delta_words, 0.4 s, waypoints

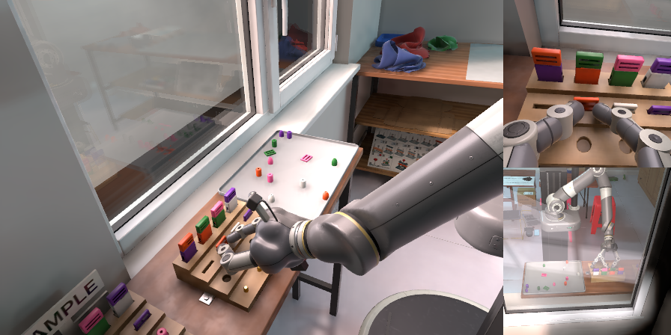R -82 493 463, -73 50 47, 51 -5 86, 9, tips 0 -16 176, 30 116 165, 0 17 178, -30 115 165. Camera 552, -5 56 83, 100 8 0

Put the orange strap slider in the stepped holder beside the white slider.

R right 0 open 8t500495500i500509493m500502500r500510491
